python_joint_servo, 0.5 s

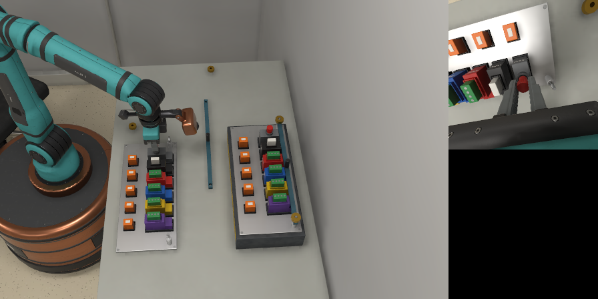R joints 34 -7 111 0 76 -27, 491 -290 99, 0 0 -100, 12 99 0, 18. Camera 549 -1245 1338, 10 58 -81, 98 -17 0
arm.servo_j([0.592, -0.118, 1.937, -0.004, 1.323, -0.475])
arm.gripper.move(0.018)

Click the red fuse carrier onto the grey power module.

arm.servo_j([0.592, -0.110, 1.966, -0.004, 1.286, -0.475])
arm.gripper.move(0.000)
